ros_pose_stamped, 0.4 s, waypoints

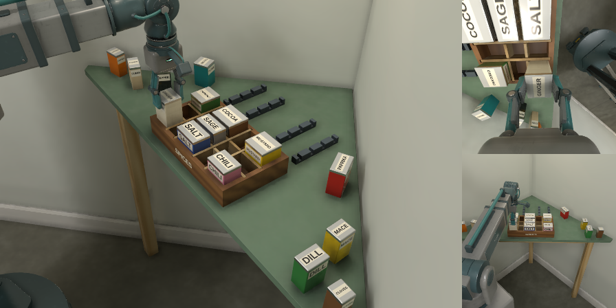R 515 299 113, 0 0 -100, -72 -70 0, 44. Camera 782 -543 711, -11 74 -66, 99 14 0
pose: {position: {x: 0.5153, y: 0.2991, z: 0.1129}, orientation: {x: 0.921, y: -0.390, z: 0.001, w: 0.001}}
gripper: {position: 0.0440}

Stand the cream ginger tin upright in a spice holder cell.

pose: {position: {x: 0.5163, y: 0.2993, z: 0.0919}, orientation: {x: 0.921, y: -0.390, z: 0.001, w: 0.001}}
gripper: {position: 0.0342}
